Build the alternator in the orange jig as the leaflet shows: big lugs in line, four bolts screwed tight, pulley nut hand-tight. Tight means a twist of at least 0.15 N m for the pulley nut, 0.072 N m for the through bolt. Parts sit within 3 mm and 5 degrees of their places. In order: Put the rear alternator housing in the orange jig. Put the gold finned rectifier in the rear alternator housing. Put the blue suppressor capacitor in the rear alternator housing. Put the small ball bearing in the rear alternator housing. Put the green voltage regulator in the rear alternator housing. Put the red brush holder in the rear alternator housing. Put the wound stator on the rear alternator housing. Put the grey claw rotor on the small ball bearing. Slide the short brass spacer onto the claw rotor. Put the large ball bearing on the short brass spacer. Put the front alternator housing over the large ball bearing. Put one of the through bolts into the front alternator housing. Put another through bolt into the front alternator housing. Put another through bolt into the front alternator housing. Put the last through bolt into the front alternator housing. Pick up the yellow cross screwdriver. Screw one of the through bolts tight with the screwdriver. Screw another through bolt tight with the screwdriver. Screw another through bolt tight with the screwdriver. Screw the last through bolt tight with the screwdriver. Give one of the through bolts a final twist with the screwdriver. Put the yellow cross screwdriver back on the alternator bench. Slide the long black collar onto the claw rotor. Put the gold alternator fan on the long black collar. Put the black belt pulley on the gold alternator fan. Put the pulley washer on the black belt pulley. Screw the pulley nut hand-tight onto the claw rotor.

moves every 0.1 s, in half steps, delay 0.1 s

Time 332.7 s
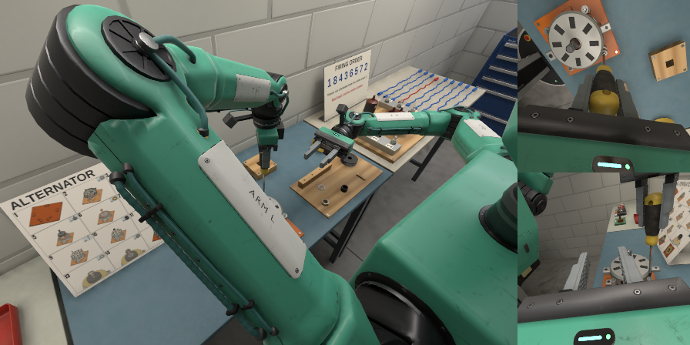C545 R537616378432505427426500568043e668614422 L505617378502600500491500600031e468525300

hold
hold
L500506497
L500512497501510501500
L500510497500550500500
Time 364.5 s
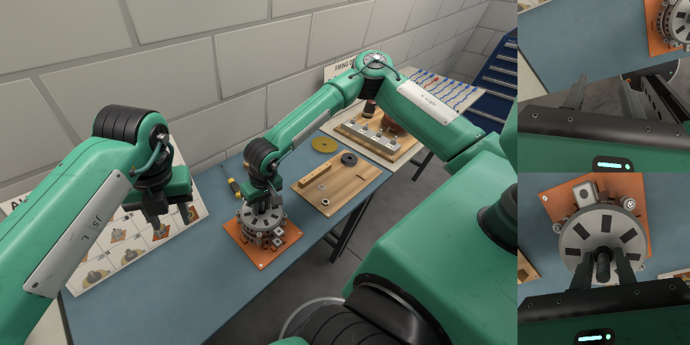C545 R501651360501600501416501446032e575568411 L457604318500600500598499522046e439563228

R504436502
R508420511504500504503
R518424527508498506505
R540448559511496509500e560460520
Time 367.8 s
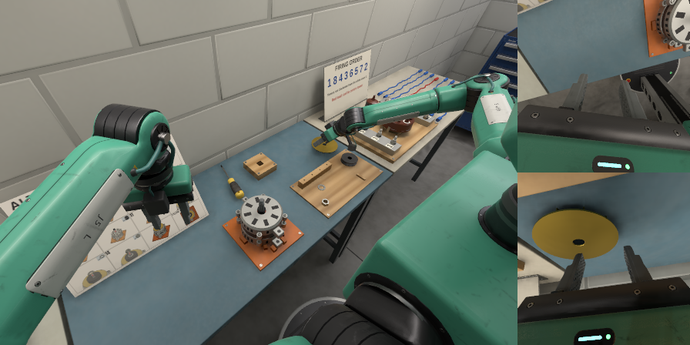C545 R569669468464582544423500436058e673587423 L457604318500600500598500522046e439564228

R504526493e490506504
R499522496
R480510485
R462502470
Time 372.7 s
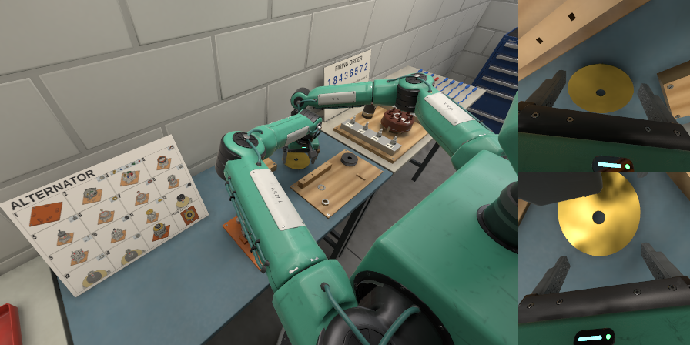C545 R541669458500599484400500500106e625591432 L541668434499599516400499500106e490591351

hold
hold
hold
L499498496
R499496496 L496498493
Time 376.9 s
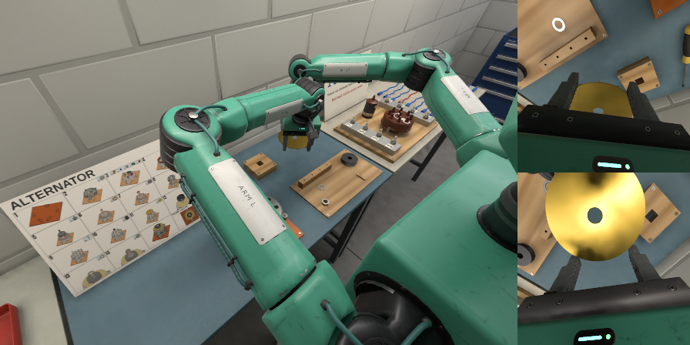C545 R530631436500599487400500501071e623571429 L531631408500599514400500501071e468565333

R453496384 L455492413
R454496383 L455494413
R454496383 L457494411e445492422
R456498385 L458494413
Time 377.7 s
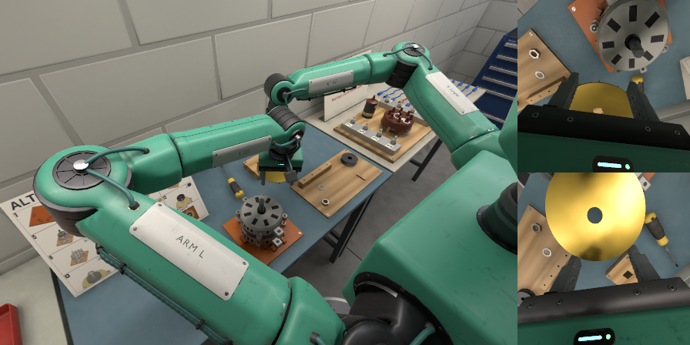C545 R511630395500599487400500501070e603567424 L512630367500599514400500501071e443563300

R462512397 L465508426e466514413
R469518410 L472514439e476516426
R479522434 L482518461e483522450
R490522457 L492518486
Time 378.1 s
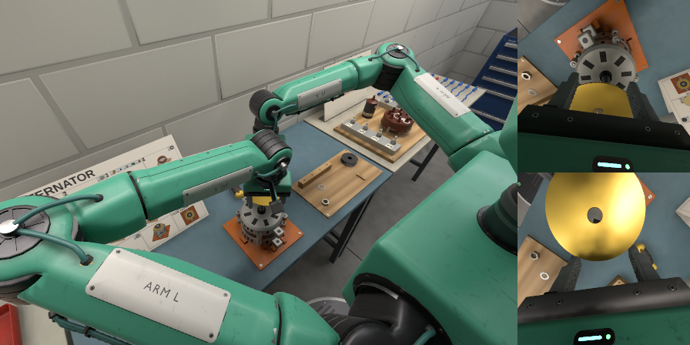C545 R502634376501599487400501501070e588567418 L503634347500599514400500500071e435566279

R496514473 L500510503
hold
hold
hold
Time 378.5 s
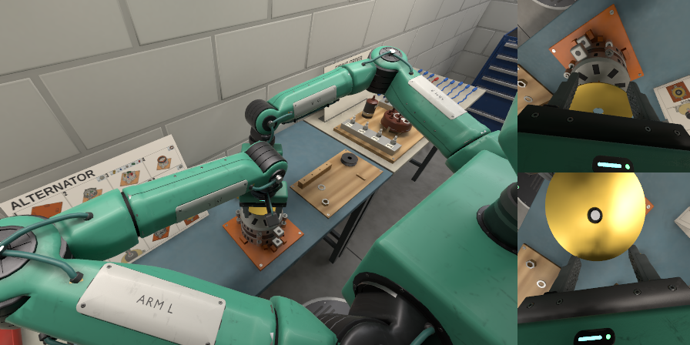C545 R501637374500599486400501500070e587568418 L502637346500599513400500500071e434567278

R502500482493500501500 L504496510504502499500
R502504484490500501500 L504498513501502499500
R502506484 L505502514
R502506484 L505502514
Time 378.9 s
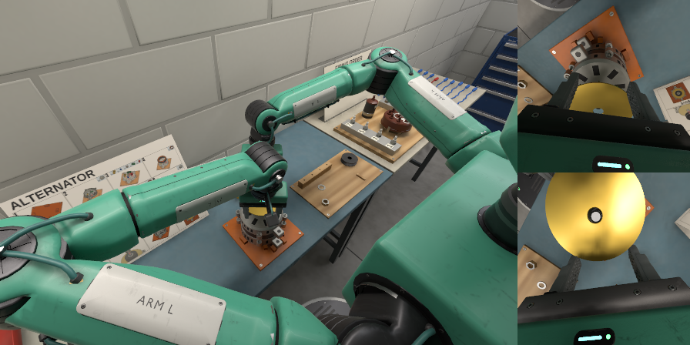C545 R501637373501599485400501501070e587569418 L502637345500599512400500500071e434568278

R502510482 L505506511
R502514482 L504510510
R500520483 L503516511
R500522483 L504520513
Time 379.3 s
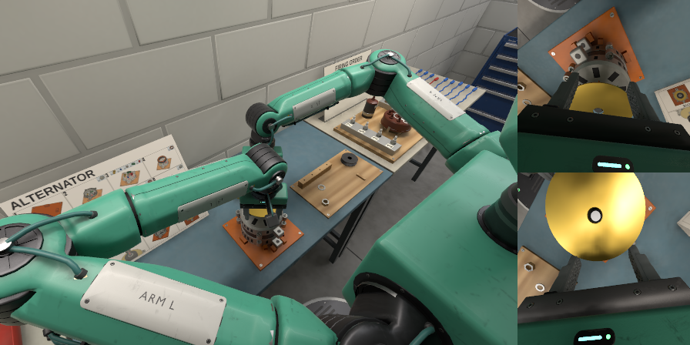C545 R501640374501599484400501501070e587570418 L503639345500599512400500500071e434569279

R500524483 L504524513
R502526482 L505524511
R502526482 L505524511
R502526482 L505522511
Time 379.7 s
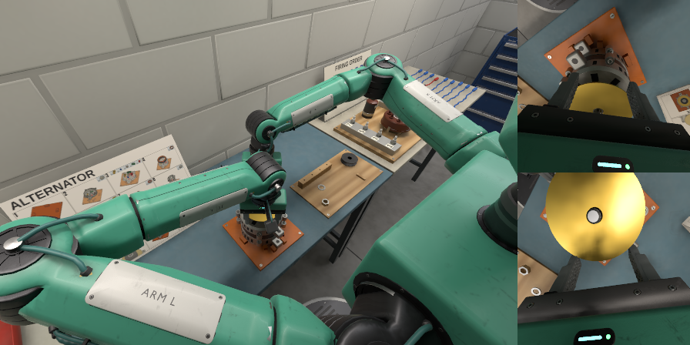C545 R501645374501599484400501500070e586573419 L502645345500599512400500500071e434572280

R500520483 L504516513e501508507
R500512483e493512498 L504510513
Re496504498
hold
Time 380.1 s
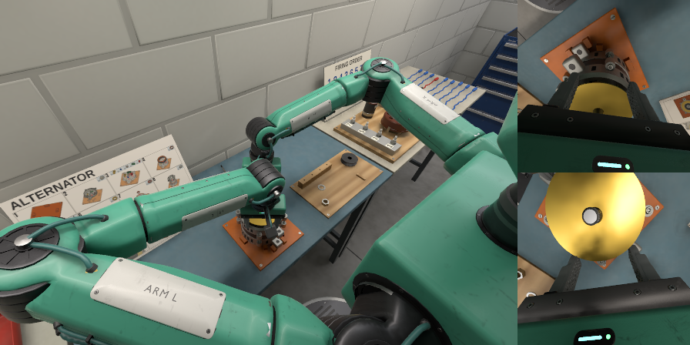C545 R501650374501599484400501500070e585575419 L502649345500599512400500500071e434574281

R500500483
hold
R502500484496500501522 L504496510504502499521
R502500487 L504496507
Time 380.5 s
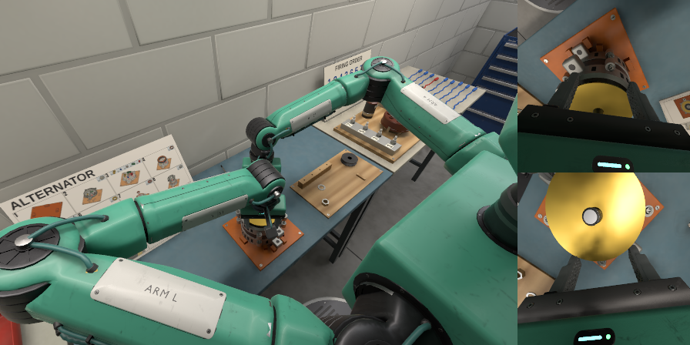C545 R501650374501599484400501500070e585575419 L502649345500599512400500500071e434574281

R502496496496500501526 L504496496503502500515
R501480507 L503484480
R505464523 L501468472503498500500
R526454539501500501500 L493454473499484499500
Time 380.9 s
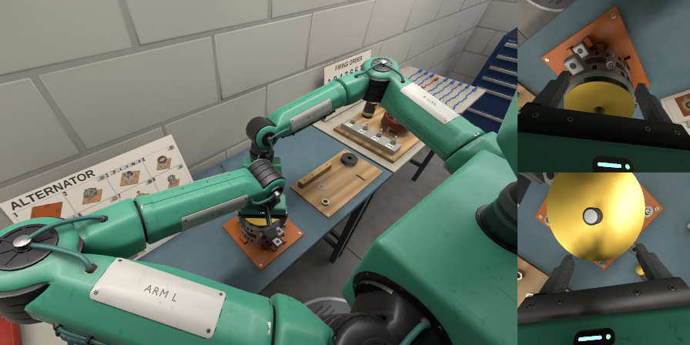C545 R501649374500599483400500500096e586575419 L503648345500599513400500501096e433573280

R551454551506498500500 L481450471496470498500
R579474562506498500500 L450460462494460497500
R598500564506498500500 L420476452493454498500e490506391
R605516566503500500497 L402490447492456497500e495518382
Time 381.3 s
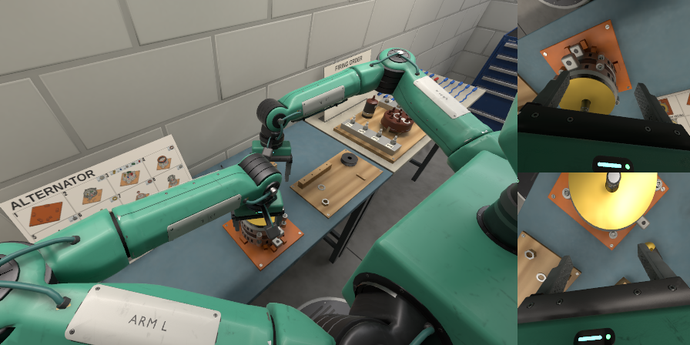C545 R511641384500599485400500499096e598570423 L497639338500599511402502482096e432571268

R605520566503500500500 L399496447493460498500e500528384
R603524567504498499500 L402500447494464500500e505538393
R602522566506498500500 L402504447494466500500e512536403
R603524567506500500500 L403510449493460498500e514532414
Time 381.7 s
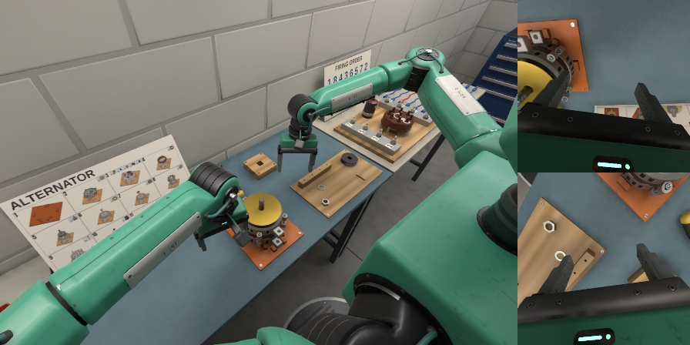C545 R535646401500599489400499498093e628572430 L473638325499600506413502450096e433578237

R602522566506500500496 L415512454493456498500
R603524567506498497500 L443512469493460498500
R602524569506498497500e599516488 L473512484494470500500
R602524569506498500500e598516481 L493506496496484501500
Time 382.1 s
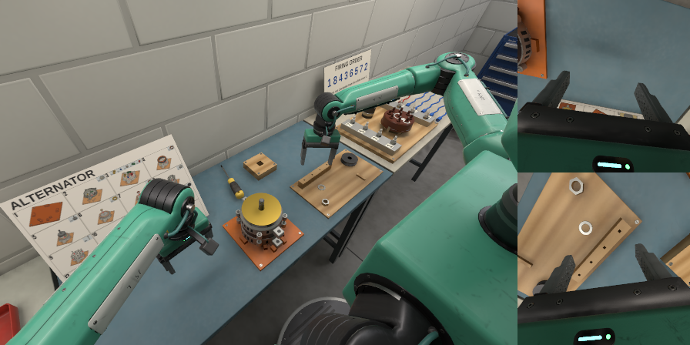C545 R554650414500600492400500498089e646575429 L458640318500600502430502429096e435583227

R602522569506500500497e597520477
R602524566504500499500e595522472
R601526564504500499500e587522469 L501498499
R596526563506498500500e581524466
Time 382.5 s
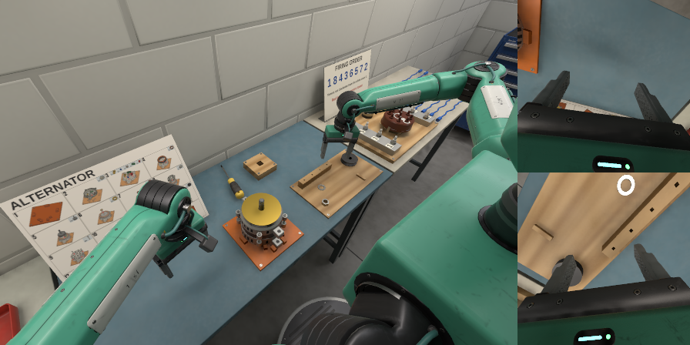C545 R576656429500600495400500497086e668579424 L457641317500600500435500424096e435583227

R591528560506498500494e569522467
R571528548
R546524531506500500500
R521512513
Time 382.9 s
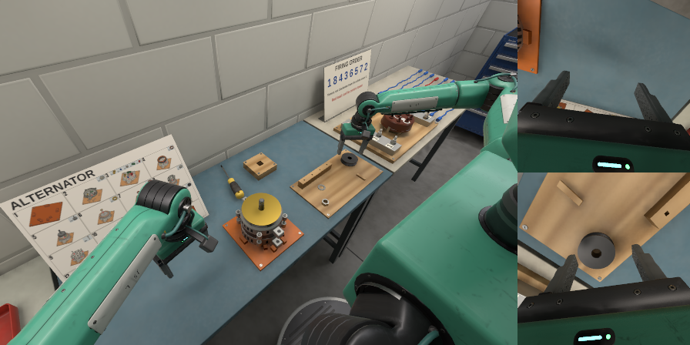C545 R595662441500600498400499496080e683584417 L457641317500600500435500424096e435583227

hold
R499498499
hold
hold
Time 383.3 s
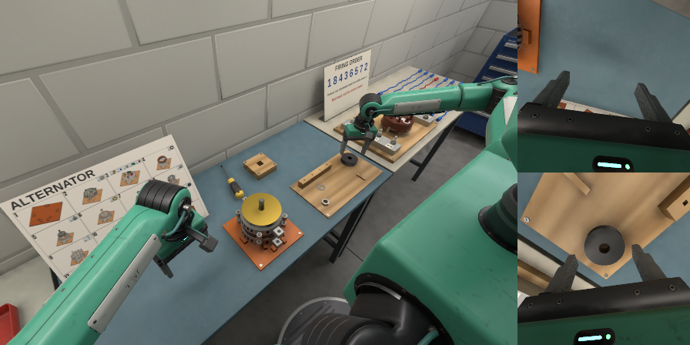C545 R598664443500600500400500496080e685585416 L457641317500600500435500424096e435583227

R501498499
R503498500
L504500499
hold
hold
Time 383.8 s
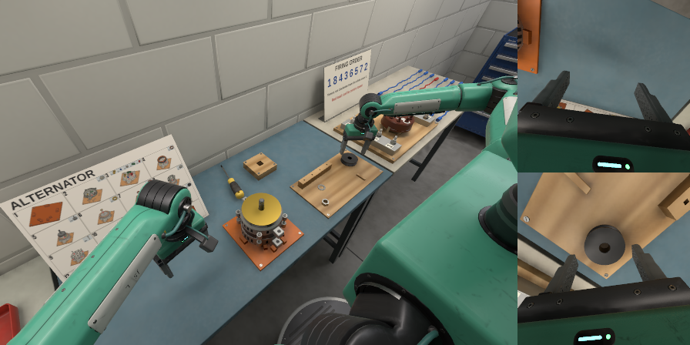C545 R598664443500600500400500496080e685585416 L457641317500600500435500424096e435583227

hold
R499522499 L501498499
R497544500500498500500
R500546500
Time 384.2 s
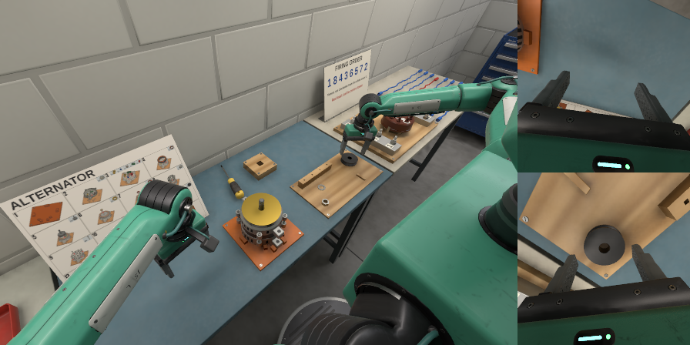C545 R598666443500600500400500496080e684586416 L458641317500600500435500424096e435583227

R500532500
R501514499
hold
hold
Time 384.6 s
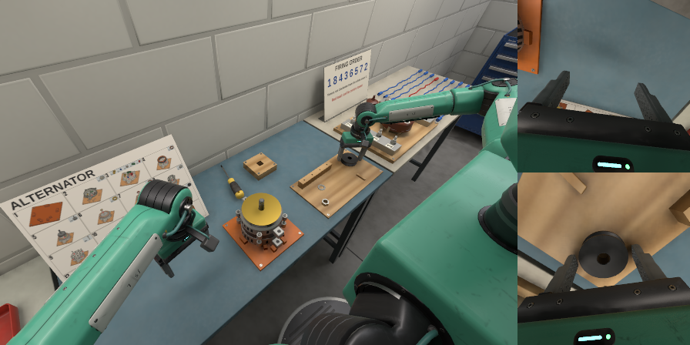C545 R597673444500600500400500495080e683588418 L458642317500600500435500424096e435583227

R501498499500500500460
R501498499500500500460
R501498499500500500460
hold
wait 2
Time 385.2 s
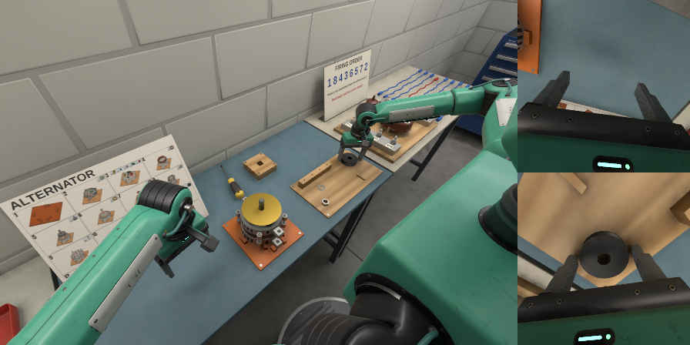C545 R598673444500600500400500495079e683588417 L458641317500600500435500424096e435583227

R500500500500500500460
R500500500500500500490
R500500497500500500490
R500500497501500499490
hold
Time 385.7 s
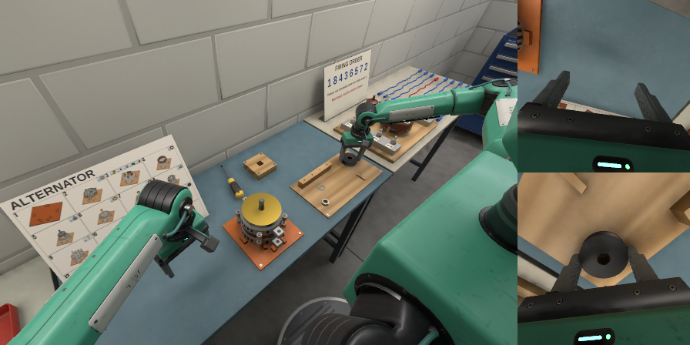C545 R598673444500600500400500495067e683588417 L458641317500600500435500424096e435583227

hold
hold
hold
R501464499
R501426499e507476493
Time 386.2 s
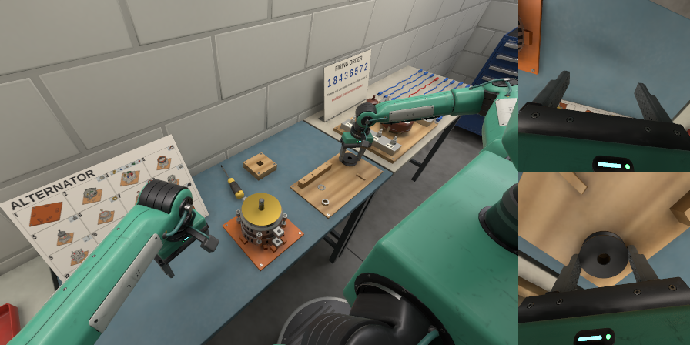C545 R598671444500600500400500495067e683587417 L458642317500600500435500424096e435583227

R496394496
R492380489
R479378478
R464388468
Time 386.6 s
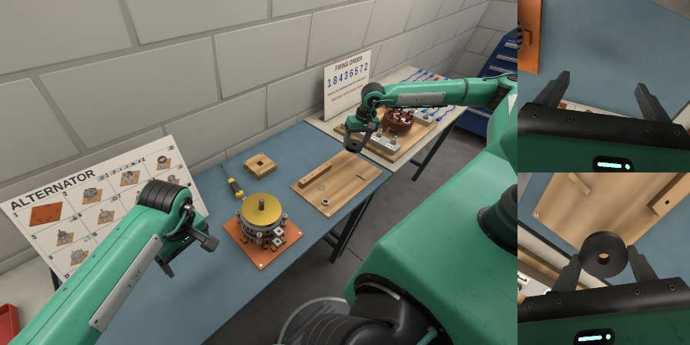C545 R595648442500600500400500495067e685581415 L458641317500600500435500424096e435583227

R444404451e459456518
R429424438e443452524
R418448426e427454528
R413468420e415458529
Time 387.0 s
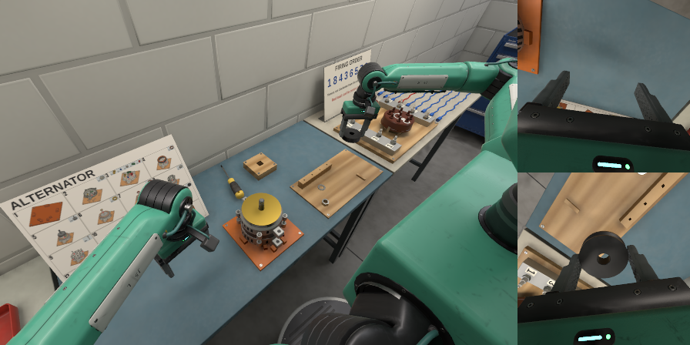C545 R583632431500600500400500495067e678574418 L458641317500600500435500424096e435583228

R411484419
R411492419
R410498418 L501498499
R410498418e385472516
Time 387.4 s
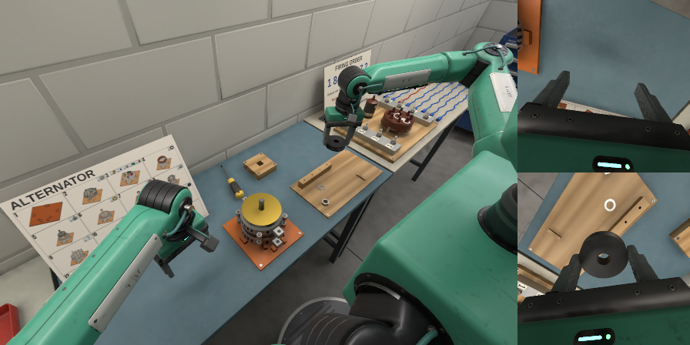C545 R564630414501600500400501495067e659567424 L458642317500600500435500424096e435583227

R408498416e381472509
R408496419e381478503
R410496420e378480495
R413496420
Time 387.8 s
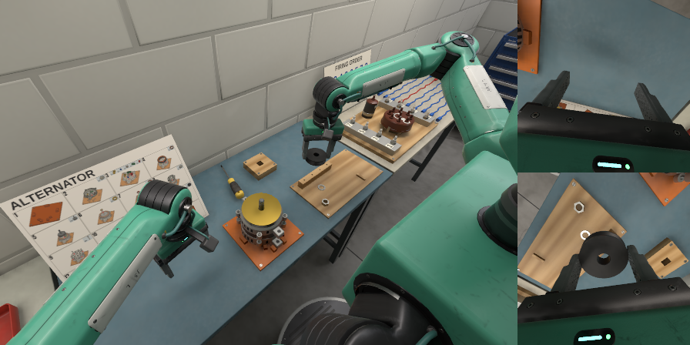C545 R543630397501600501400501495067e634561426 L457642317500600500435500424096e435583227

R410496418
R410496420
R410498420
R411500422
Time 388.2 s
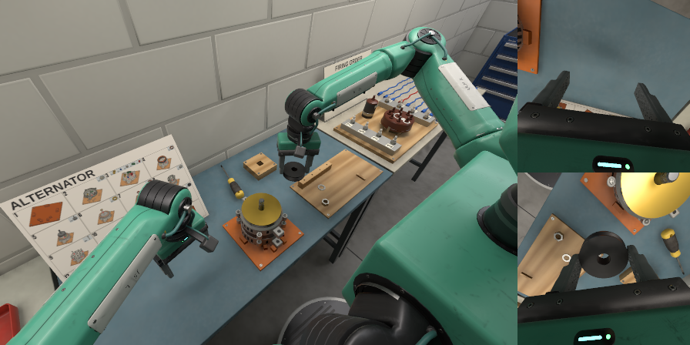C545 R521630377501600501400501495067e602557421 L457642317500600500435500424096e435583227

R412504423
R419506428e399502450
R437512444
R461516465
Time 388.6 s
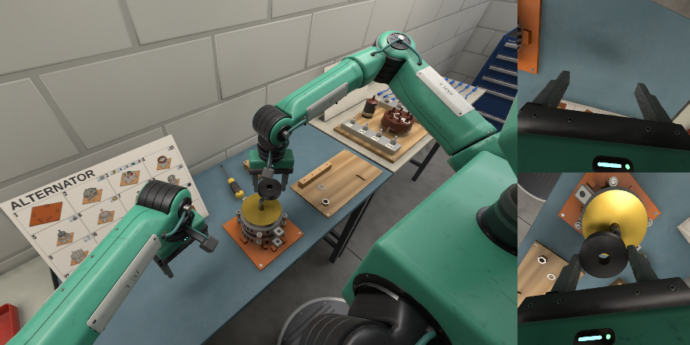C545 R505632363501600501400501495067e585558413 L457642317500600500435500424096e435583228

R483510486
R499500499
R504496502500500500500
hold
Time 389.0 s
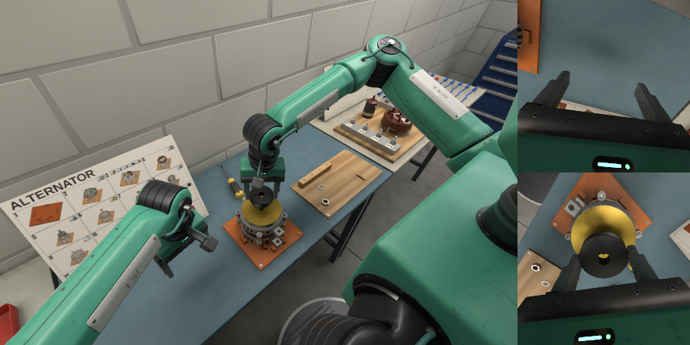C545 R501634360500600501400500495067e578559409 L457642317500600500435500424096e435583228

hold
R503500500
R506504500500502500500
R506510500
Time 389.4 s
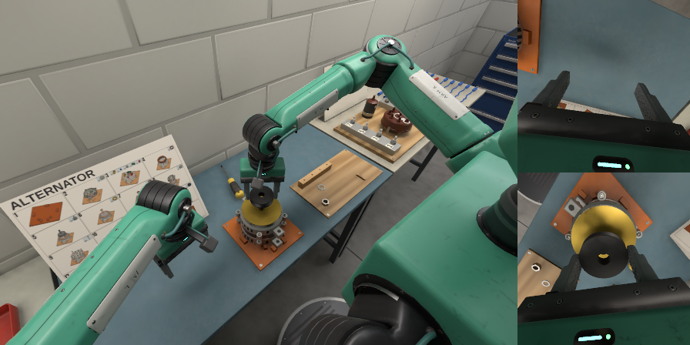C545 R501635360501600501400501496067e578559410 L457642317500600500435500424096e435583228

R503514500
R501520499
R503528497
R504532499
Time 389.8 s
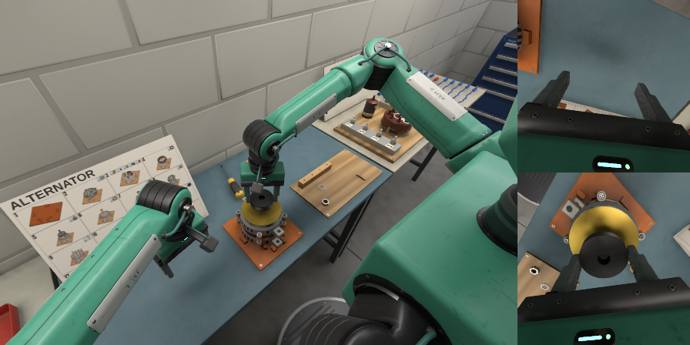C545 R501639360501600501400501496067e577561410 L457642317500600500435500424096e435583228

R503530500
R503522500
R504512499
R504502499
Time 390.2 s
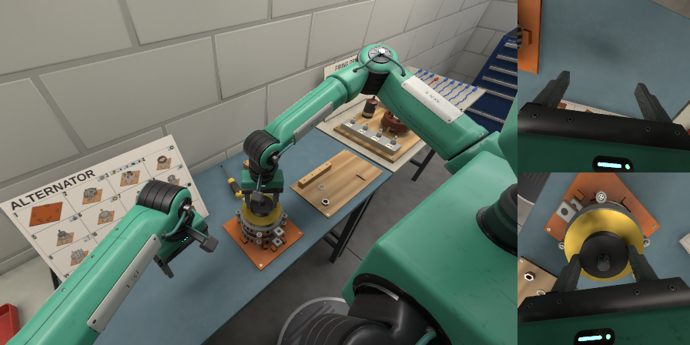C545 R501646360501600501400501496067e576564410 L457642317500600500435500424096e435583228

hold
R503498500
hold
R503500500500500500510
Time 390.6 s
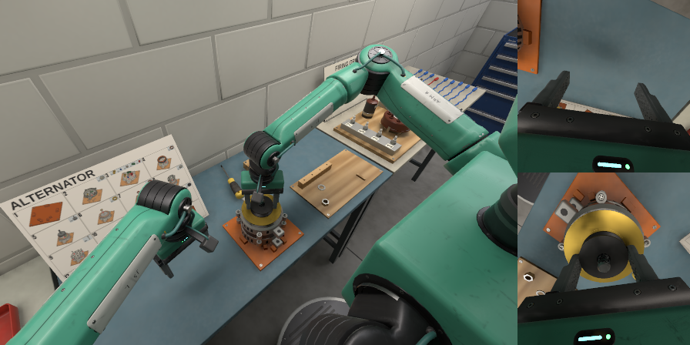C545 R501646360501600501400501496067e576565410 L457642317500600500435500424096e435583228

R503500500500500500507
hold
hold
R504494499
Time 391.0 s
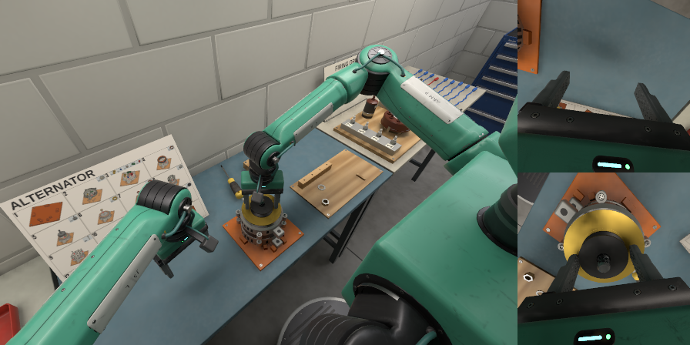C545 R501646360501600501400501496074e576565410 L457642317500600500435500424096e435583228

R504468499
R506442503
R526436519
R554450536
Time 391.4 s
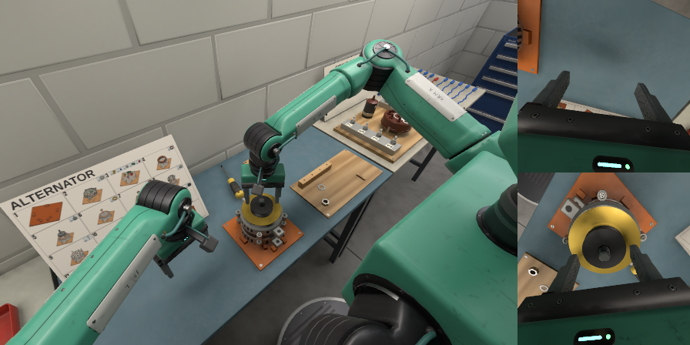C545 R502638361501600501400501496074e577562410 L457642317500600500435500424096e435583228

R578480555
R591506565500500500494
R595518570500498500500
R593520568500496500489
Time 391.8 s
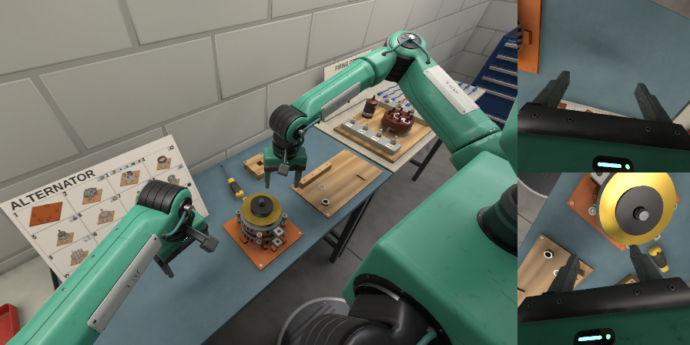C545 R519635373500600501400500496068e594559418 L458642317500600500435500424096e435583228

R596522568e607512533
R596522568500498500495
R595524567500496500500
R593528566500496500495
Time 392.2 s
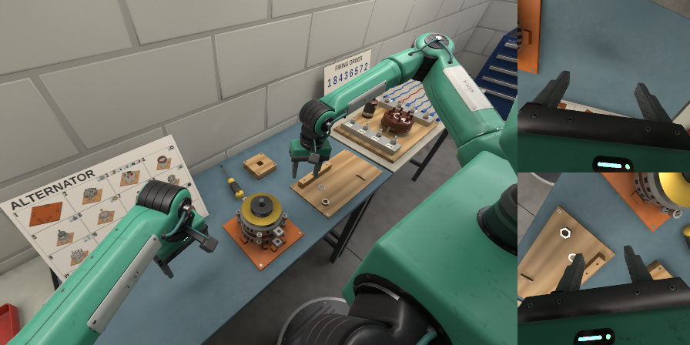C545 R539640388500600500400500494058e618562426 L457642317500600500435500424096e435583227

R589542564501496499500
R579558557501496499496e586534506
R561578544500496500500
R542586529500496500493
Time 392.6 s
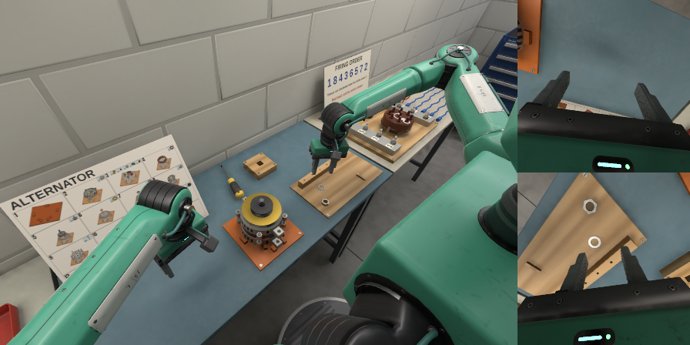C545 R556651401500600500400500491049e641569429 L458641317500600500435500424096e435583227

R524576516500496500500
R511554506
R504526502500498500500
hold
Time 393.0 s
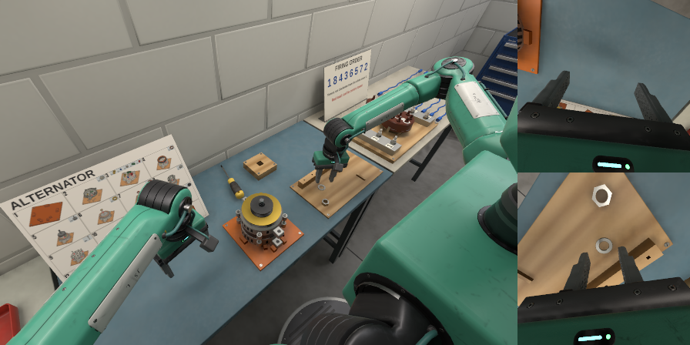C545 R561666405500600500401500488042e645579430 L457642317500600500435500424096e435583227

hold
hold
R500522500
R500542500e482518504
R501542501
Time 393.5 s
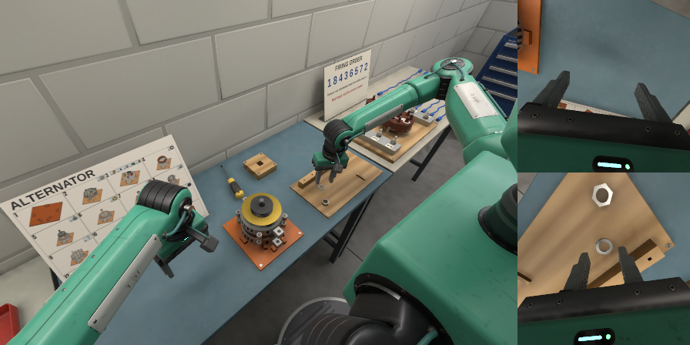C545 R561670405500600500401500488042e644581430 L458641317500600500435500424096e435583227

R501528501
R501514499
hold
hold
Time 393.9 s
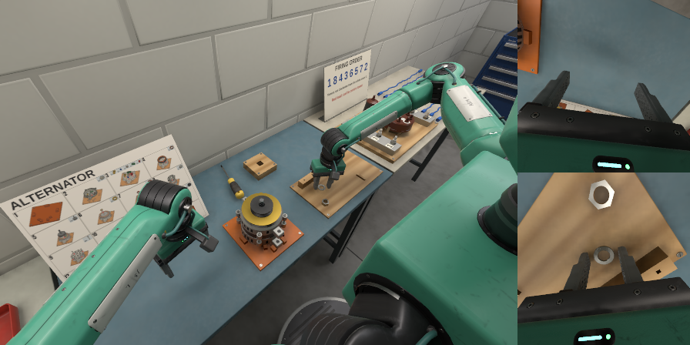C545 R561675405500600500401500488042e643583431 L458641317500600500435500424096e435583227

R503498500500502500460
R503500500500502500460
R501500499500500500462
hold
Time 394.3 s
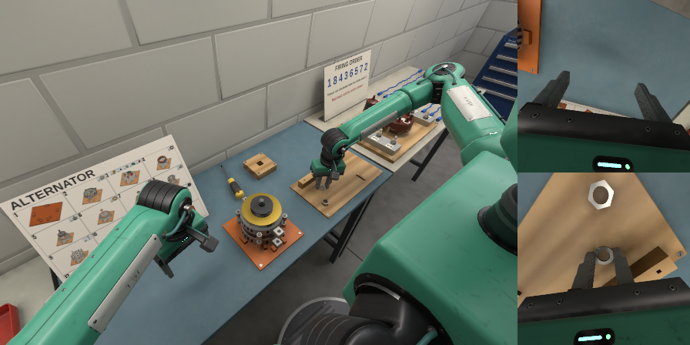C545 R561675405500600500401500489027e643583431 L457642317500600500435500424096e435583227

hold
hold
R503464500
R503426500
R497396497e516448490
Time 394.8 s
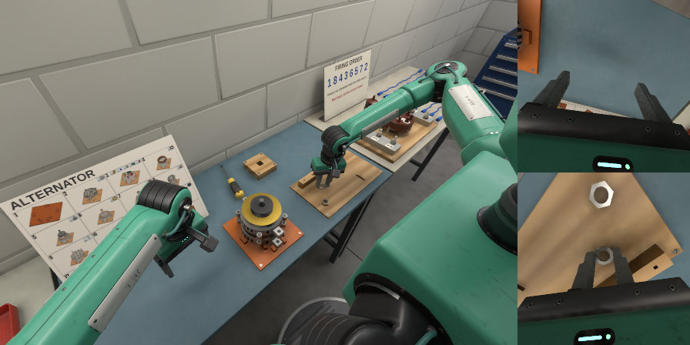C545 R561670405500600500401500488027e643581430 L457642317500600500435500424096e435583227

R492384491500498500500e505438487
R479384481
R462392470501498499500
R443410455501498499500
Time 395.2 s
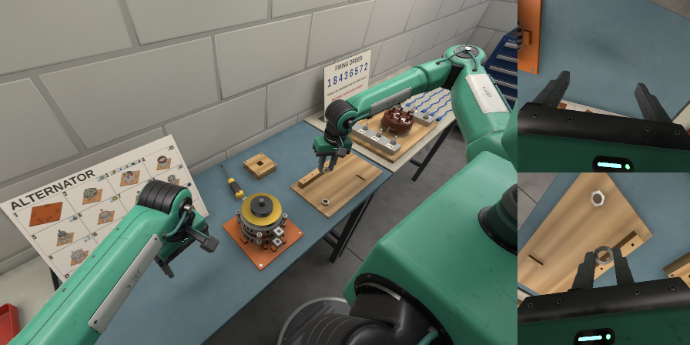C545 R557646402500600500401500488027e645569428 L458641317500600500435500424096e435583227

R426428443500498500500
R414452433500498500500e393462489
R408472427500498500500e382470483
R405488425e376480478
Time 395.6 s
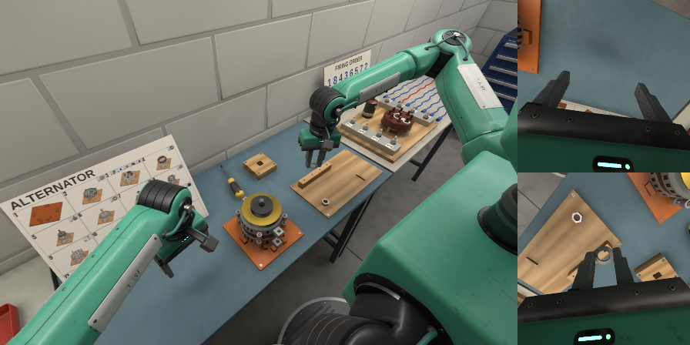C545 R538632388501600501401501486027e621558425 L457642317500600500435500424096e435583228

R405496425499498501500e377492473
R407500426e382498466
R408502425
R410506426501498501500
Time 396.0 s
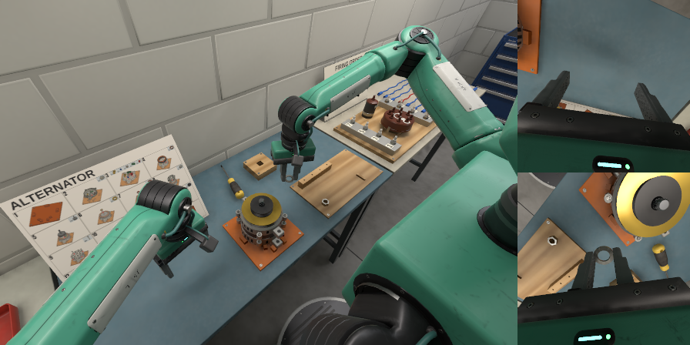C545 R519632373501600500401501485027e602556420 L457642317500600500435500424096e435583227

R412508432
R433514448
R460518467499498501500
R485512487
